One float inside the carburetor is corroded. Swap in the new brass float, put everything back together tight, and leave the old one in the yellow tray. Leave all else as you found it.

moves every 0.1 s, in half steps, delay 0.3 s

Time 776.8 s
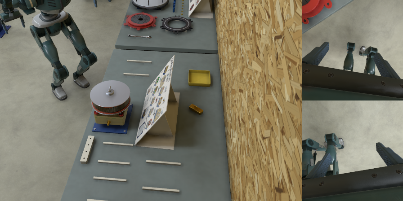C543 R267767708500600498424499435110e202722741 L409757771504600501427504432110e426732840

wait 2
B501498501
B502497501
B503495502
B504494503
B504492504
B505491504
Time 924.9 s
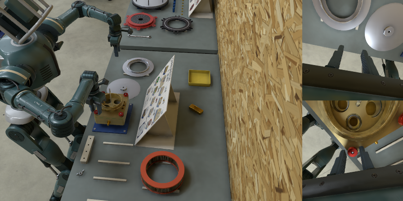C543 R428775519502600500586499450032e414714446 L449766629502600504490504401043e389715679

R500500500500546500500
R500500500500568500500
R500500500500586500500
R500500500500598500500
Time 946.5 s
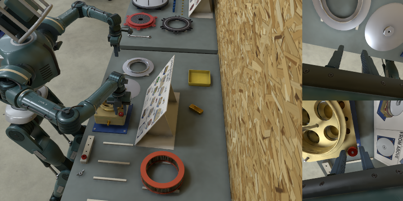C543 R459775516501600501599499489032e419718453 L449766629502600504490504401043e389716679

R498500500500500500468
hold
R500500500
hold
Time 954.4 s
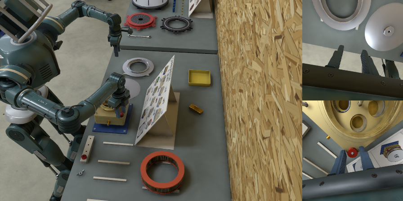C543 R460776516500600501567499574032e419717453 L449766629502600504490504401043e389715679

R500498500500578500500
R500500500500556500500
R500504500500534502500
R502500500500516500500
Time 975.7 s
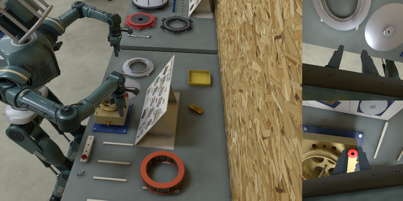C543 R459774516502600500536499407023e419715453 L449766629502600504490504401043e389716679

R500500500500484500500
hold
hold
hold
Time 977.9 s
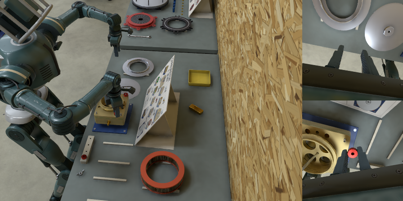C543 R454769510502600500529499404023e414712446 L449766629502600504490504401043e389716679

R484500479500534502500
R484498479500534500500
R484498479498532500500
R484498479498532500500
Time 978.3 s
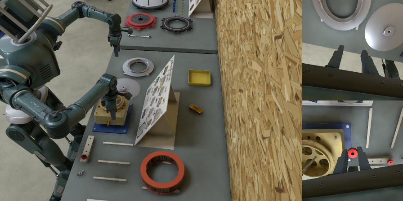C543 R451769505501600499503499400023e411712442 L449766629502600504490504401043e389716679

R484498479500534500500
R486498479500534500500
R486500479500534500500
R486500479500534500500
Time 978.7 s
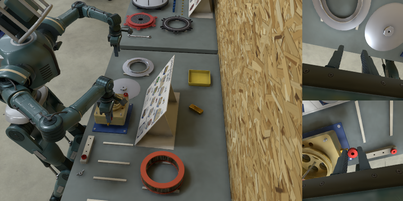C543 R447768501501600498478499403023e407712438 L449766629502600504490504401043e389716679

R484500479500534500500
R482502480500534502500
R480508480500534502500
R478512480500532500500e476498480
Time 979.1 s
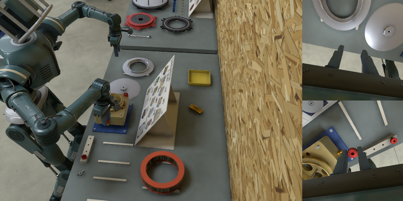C543 R444768496501600498452499412023e403712434 L449766629502600504490504401043e389716679

R476516480500534500500 Le498492502
R474516482500534500500
R474518482500534500500
R474520480500534500500
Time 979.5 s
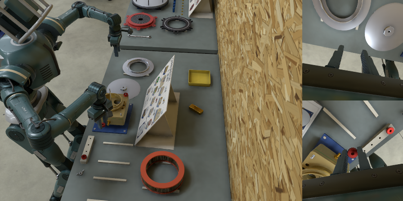C543 R440770492500600498431499427023e398712430 L449766629502600504490504401043e389716679

R476516478500534500500
R474516480500534500500
R474518480500534500500
R476518480500534500500
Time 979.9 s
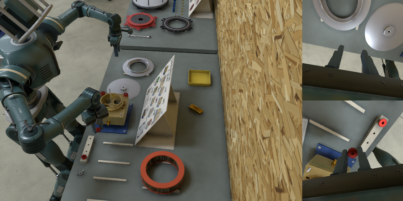C543 R434774488500600498414499448023e392713426 L449766629502600504490504401043e389715679

R476516480500534500500
R474516480500534500500
R474516480500534500500
R476516478500534500500
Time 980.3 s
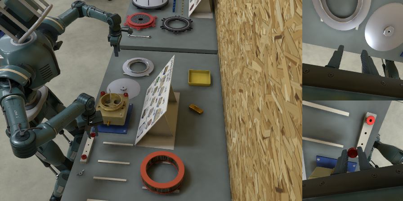C543 R429777484499600499404499473023e385714422 L449766629502600504490504401043e389715679

R476518482500530500500
R481520486500526500500
R487524489500518500500
R493528493500510500500
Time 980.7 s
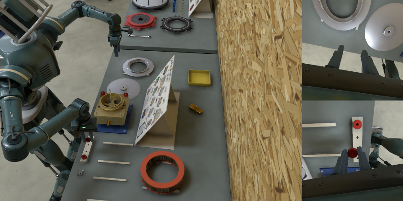C543 R423781479499600499400499499023e378715419 L449766629502600504490504401043e389715679

R498530496500506500500
R498532500
R498530502
R500526500
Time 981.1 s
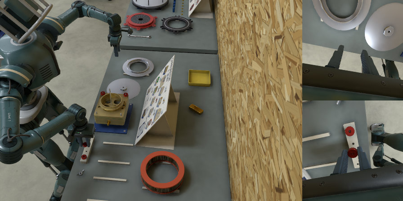C543 R420786477499600499401499514023e374717418 L449766629502600504490504401043e389715679

R500520500
R502516500
R502510500
R500506500
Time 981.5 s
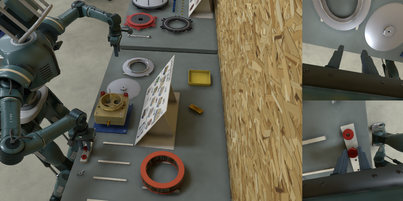C543 R420793477499600499401499515023e375719418 L449766629502600504490504401043e389715679

R498504500
hold
hold
R498504500500500502515
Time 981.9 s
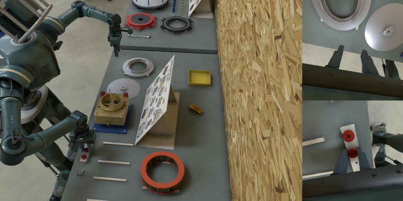C543 R420795477499600499401499515023e375720419 L449766629502600504490504401043e389715679

R498504500500500502509
R500502500500500500500
hold
hold
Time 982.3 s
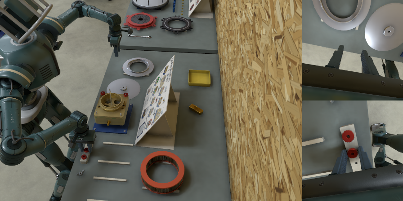C543 R420796477499600499401499515032e375720419 L449766629502600504490504401043e389715679

hold
R500496500
R500494500
R500490500
R500484502
R500480504500504500500
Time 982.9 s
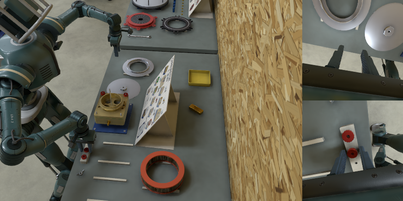C543 R420795477499600499401499515032e375720419 L449766629502600504490504401043e389715679

R501476506500508500500
R501474514500516500500
R502472522500524500500
R502470526500530500500
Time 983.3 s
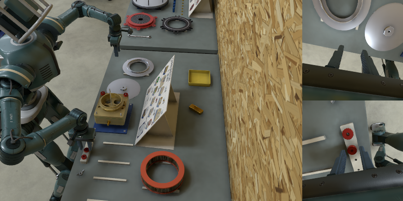C543 R420792477499600499401499517032e375719419 L449766629502600504490504401043e389715679

R502470526500534500505
R503470528500536500500e529490509
R501470530500536500500 Le500500500
R501468530500534500497e529494511
